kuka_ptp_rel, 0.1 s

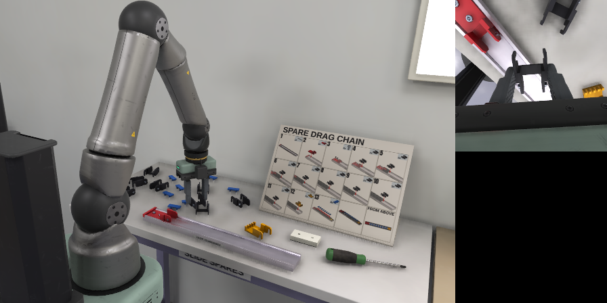R joints 11 16 13 129 -6 35 -49, 418 10 91, 0 0 -100, 84 -55 0, 42. Torso joints 531. Base. Camera -469 -567 603, 83 45 -32, 48 -88 2

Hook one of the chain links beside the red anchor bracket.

PTP_REL {A1 0.17, A2 -0.32, A3 0.97, A4 0.61, A5 -0.45, A6 -0.27, A7 -2.88}
GRIP(32.2)
